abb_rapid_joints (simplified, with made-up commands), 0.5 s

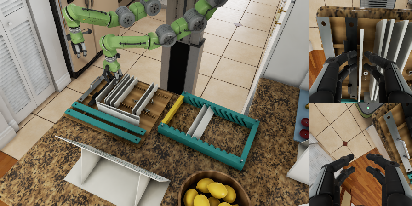R joints 35 -12 77 48 61 -148 -33, 433 -448 135, 1 0 -100, 53 85 0, 29, tips 18 -23 147, 18 23 147, -18 23 147, -18 -22 146. L joints -46 32 24 43 138 122 95, 466 -207 51, 0 0 -100, -1 100 0, 16, tips 18 16 147, 18 -16 147, -18 -15 147, -18 16 147. Torso joints 841. Base. Camera 1399 477 1053, -63 -28 -72, -44 90 3
T_ROB_R: MoveAbsJ [35.4,-11.9,77.2,48.1,60.6,-148.4,-33.0], v10, fine, tool0;
T_ROB_R: g_MoveTo 29.3;
T_ROB_R: Set_thumb [18.4,-22.6,146.7];
T_ROB_R: Set_index [18.4,22.8,146.5];
T_ROB_R: Set_middle [-18.4,22.8,146.5];
T_ROB_R: Set_ring [-18.4,-22.4,146.2];
T_ROB_L: MoveAbsJ [-46.4,32.2,23.6,42.6,138.0,121.7,95.0], v10, fine, tool0;
T_ROB_L: g_MoveTo 16.0;
T_ROB_L: Set_thumb [18.4,16.0,146.8];
T_ROB_L: Set_index [18.4,-16.0,147.0];
T_ROB_L: Set_middle [-18.4,-15.4,147.1];
T_ROB_L: Set_ring [-18.4,16.0,147.2];
Set_torso [841.4];
Set_base [0.0,0.0,0.0];

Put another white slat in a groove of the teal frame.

T_ROB_R: Set_index [18.4,22.7,146.2];
T_ROB_R: Set_middle [-18.4,22.7,146.2];
T_ROB_R: Set_ring [-18.4,-22.7,146.3];
T_ROB_L: MoveAbsJ [-46.4,32.2,23.5,42.7,138.0,121.6,95.0], v10, fine, tool0;
T_ROB_L: g_MoveTo 2.6;
T_ROB_L: Set_thumb [18.4,9.2,146.8];
T_ROB_L: Set_index [18.4,-8.2,147.0];
T_ROB_L: Set_middle [-18.4,-7.6,147.2];
T_ROB_L: Set_ring [-18.4,7.7,147.2];
Set_base [0.1,0.0,0.0];
